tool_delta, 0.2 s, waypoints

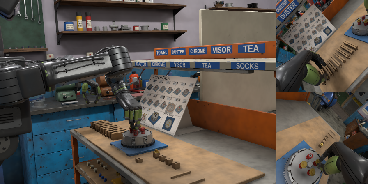R -28 291 1116, 0 100 0, 63 0 -78, 0, tips 16 37 124, 16 56 125, 7 45 63, -10 43 56, -22 41 51. L -242 226 1397, -1 100 -2, -97 -2 -26, 21, tips 15 -29 125, 24 -65 126, 6 -64 125, -10 -41 66, -21 -39 59. Base. Camera 398, -1 14 99, 100 5 0

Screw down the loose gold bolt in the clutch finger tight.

R503500501500501500503t501496500i500504500m500500500r500500500l501500500 L500499500t500500500i500501500m500500500r500500500l500500500 B500500500
